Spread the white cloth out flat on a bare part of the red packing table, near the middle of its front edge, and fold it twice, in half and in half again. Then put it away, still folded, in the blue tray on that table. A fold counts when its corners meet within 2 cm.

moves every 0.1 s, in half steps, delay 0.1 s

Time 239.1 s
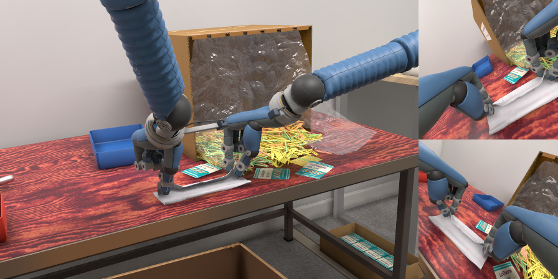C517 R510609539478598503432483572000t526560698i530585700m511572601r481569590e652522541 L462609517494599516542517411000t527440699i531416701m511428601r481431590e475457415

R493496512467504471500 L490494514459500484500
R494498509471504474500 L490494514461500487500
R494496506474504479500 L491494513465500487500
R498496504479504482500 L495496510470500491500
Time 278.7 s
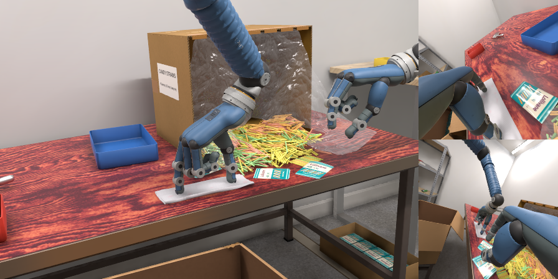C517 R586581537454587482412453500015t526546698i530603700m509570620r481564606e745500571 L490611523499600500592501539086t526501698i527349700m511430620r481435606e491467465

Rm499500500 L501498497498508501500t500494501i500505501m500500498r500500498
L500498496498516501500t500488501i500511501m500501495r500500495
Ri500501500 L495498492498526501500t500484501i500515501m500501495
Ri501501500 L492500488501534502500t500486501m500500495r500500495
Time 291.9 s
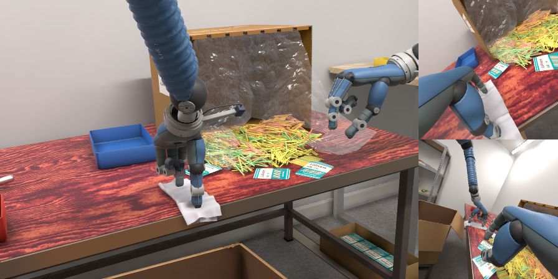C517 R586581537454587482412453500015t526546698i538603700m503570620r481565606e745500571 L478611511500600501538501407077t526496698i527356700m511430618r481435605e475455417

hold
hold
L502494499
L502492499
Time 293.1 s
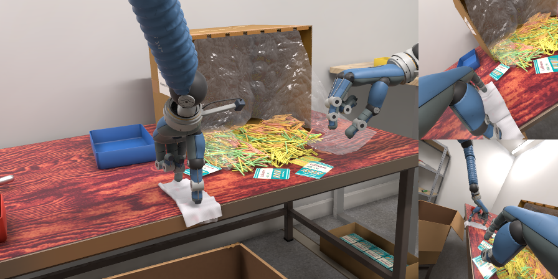C517 R586581537454587482412453500015t526546698i538603700m503570620r481565606e745500571 L478607511500600501538501407089t526503698i527347700m511430620r481435607e476452415

hold
hold
L506478491504500502500t500493500i500506500
L511464481510500505500t500487500i500511500
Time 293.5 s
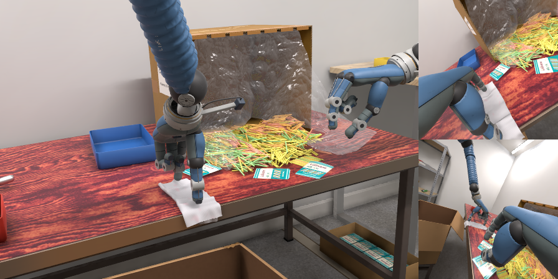C517 R586581537454587482412453500015t526546698i538603700m503570620r481565606e745500571 L478606511499600501538501407088t526503698i527348700m511430620r481435607e476451415

L521462463520498509500t500488500i500510500
L528472444529498512500t500489500i500510500e496564362
L535480430537498517500t500489500i500511500e504580347
L541482423542496518500t500490500i500510500e514590345
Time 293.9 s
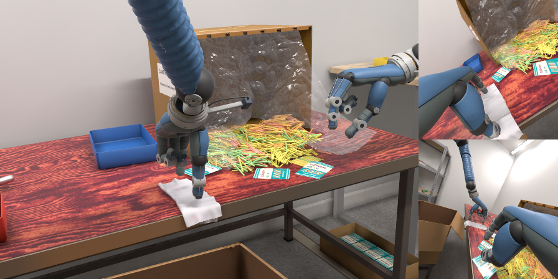C517 R586581537454587482412453500015t526546698i538603700m503570620r481565606e745500571 L480602505494599512538513409067t526488698i527361700m511430620r481435607e475459394

L544484421542496518500t500490500i500510500e529592353
L544484421544496517500t500490500i500511500e531578375
L541486423541496516500t500491500i500511500e525556417
L538486430539498516500t500491500i500512500e513534465
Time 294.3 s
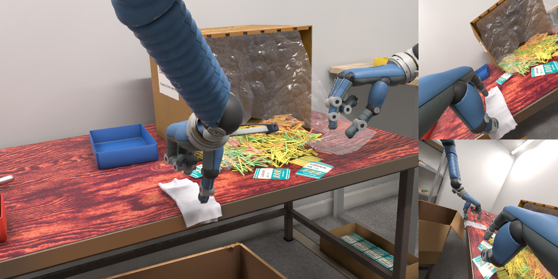C517 R586581537454587482412453500015t526546698i538603700m503570620r481565606e745500571 L487599493481591538537542417044t526474698i527377700m511430620r481435607e479472371

L531490442532498513500t500492500i500506500e498516508
L527492457524500508500t500498500i500504500e491508530
L519494474515500505500t500497500e490504533
Lt500497499i500506499m500500499r500500499
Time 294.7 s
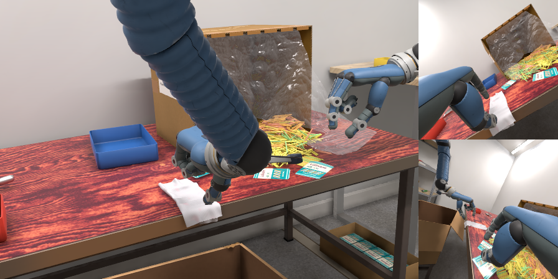C517 R586581537454587482412453500015t526546698i538603700m503570620r481565606e745500571 L490597486476582551535557425035t526468698i527383700m511430620r481435607e479475371

Lt500498500i500501500m500499500r500501500
Lt500499500m500500501
Lm500500501
hold
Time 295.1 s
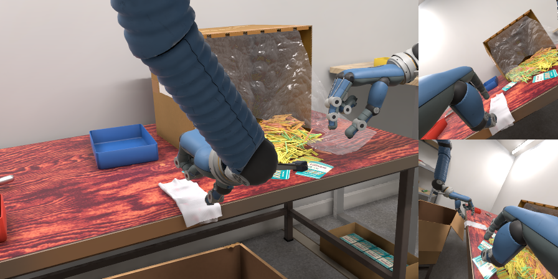C517 R586581537454587482412453500015t526546698i538603700m503570620r481565606e745500571 L491597485475581552534558426032t526466698i527384700m511430620r481436607e479475372

Lr500499500
hold
hold
L504510495505500504500
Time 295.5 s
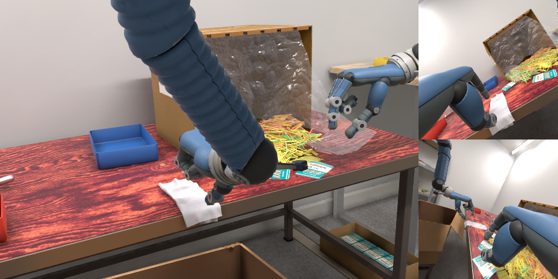C517 R586581537454587482412453500015t526546698i538603700m503570620r481565606e745500571 L491597485476582552535558426032t526465698i527384700m511430620r481435607e479475372

L506524491510500505500e473516613
L510538489515500509500
L511544491518500510500
L512546490518500510500
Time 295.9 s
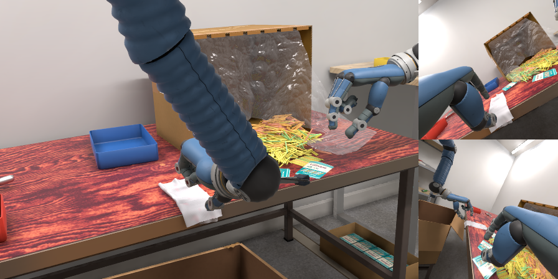C517 R586581537454587482412453500015t526546698i538603700m503570620r481565606e745500571 L491602484473576558532564431032t526465698i527384700m511430620r481435607e476479389

L514548489518500510500
L514560489517500508500
L512578492517500508500
L506578506514500507500
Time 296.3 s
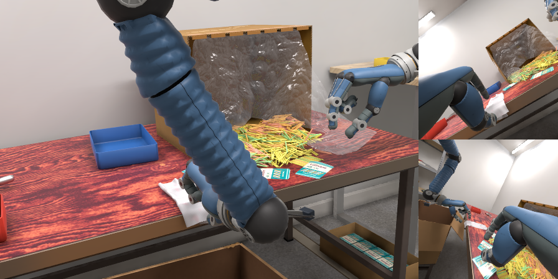C517 R586581537454587482412453500015t526546698i538603700m503570620r481565606e745500571 L492613482469567568528574439032t526465698i527384700m511430620r481435607e477495405

L496562524
L487536539502498503500
L481516548
L482502542498498501500
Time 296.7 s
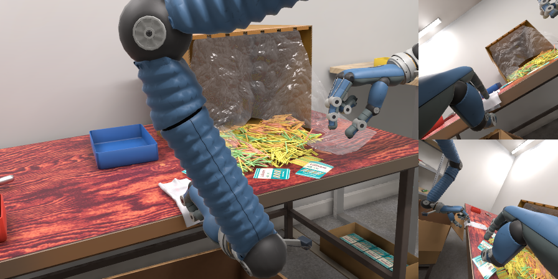C517 R586581537454587482412453500015t526546698i538603700m503570620r481565606e745500571 L490620489468564570527577442032t526465698i527384700m511430620r481435607e480505414

L490496528
L496488512i499501499
L498472501e492478484
L501458497
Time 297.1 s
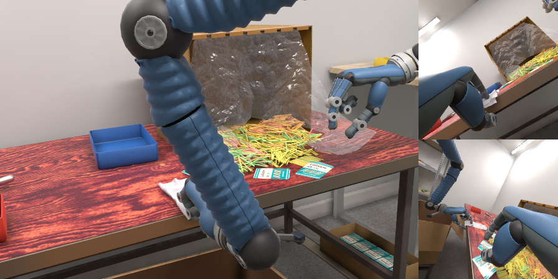C517 R586581537454587482412453500015t526546698i538603700m503570620r481565606e745500571 L488618491467564569527577442032t526465698i527385699m511430620r481435607e480504414

L502448499
L503444501
L503446501
L502456499
